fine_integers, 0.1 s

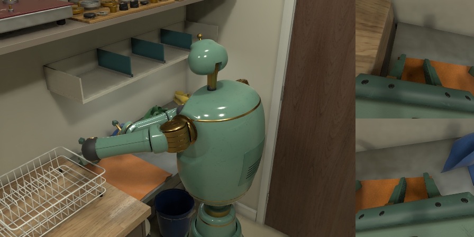R 636 68 879, 71 10 -70, 14 -99 0, 40. L 636 238 879, 71 -5 -70, -7 -100 0, 40. Base. Camera -634 1103 1919, 54 -69 -48, -79 -61 -1
63634,6798,87912,-28435,-1964,-11917,3975,63600,23840,87893,28721,-972,12030,4036,0,0,0

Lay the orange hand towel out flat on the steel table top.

63836,6760,88409,-28486,-1972,-11876,3977,63665,23854,88340,28771,-972,11962,4034,1,3,0
